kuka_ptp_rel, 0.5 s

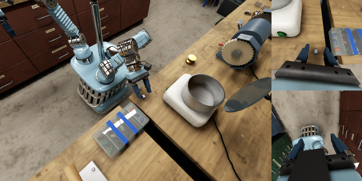R joints -45 14 -28 59 -14 114 12, 425 -202 961, 0 0 -100, 0 -100 0, 94. L joints -6 -41 -15 100 -70 87 -129, 144 602 949, 13 70 -70, 98 -19 0, 50. Torso joints 255. Camera 451 767 1533, -42 -30 -86, -70 71 10

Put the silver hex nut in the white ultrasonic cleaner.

L: PTP_REL {A1 0.07, A2 -0.67, A3 -0.69, A4 1.79, A5 -0.31, A6 -1.06, A7 0.80}
